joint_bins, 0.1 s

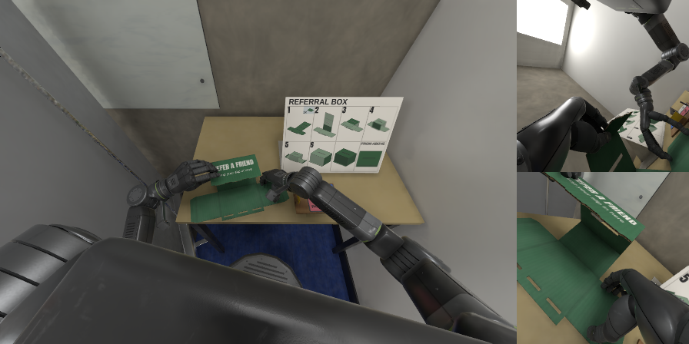R joints 35 20 -63 102 33 -61 25, 386 57 817, -8 12 -99, 72 69 3, 71, tips 14 3 124, 21 89 125, 5 90 125, -13 90 122, -28 92 108. L joints -18 12 28 111 122 -75 -104, 325 229 959, 67 -65 -35, 0 47 -88, 0, tips 16 -40 124, 20 -54 125, 3 -51 126, -12 -49 121, -28 -48 109. Torso joints 341. Base. Head 14 55. Camera 63 18 1421, 55 14 -82, 24 -97 0

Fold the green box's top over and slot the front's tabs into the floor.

128 128 128 128 128 128 128 181 128 128 128 128 128 128 128 128 128 128 128 128 128 128 128 130 135 124 128 124 117 116 0 128 128 128 128 128 128 128 128 128 128 128 128 128 128 128 128 128 128 128 128 128
